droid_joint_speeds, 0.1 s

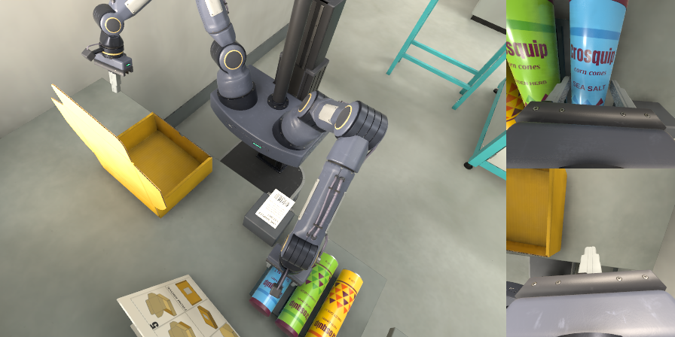R joints 28 7 7 104 -13 50 -32, 427 -381 162, 25 6 -97, 25 -97 0, 0. L joints 19 38 -4 78 -19 58 -10, 515 413 43, -1 0 -100, 4 -100 0, 75. Torso joints 436. Base. Camera 785 397 927, -47 -26 -84, -62 77 11

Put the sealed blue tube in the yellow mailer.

[0.00, 0.00, 0.00, 0.00, 0.00, 0.00, 0.00, 1.00, 0.00, 0.00, 0.00, 0.00, 0.00, 0.00, 0.00, 0.47, 0.000, 0.000, 0.000, 0.00]
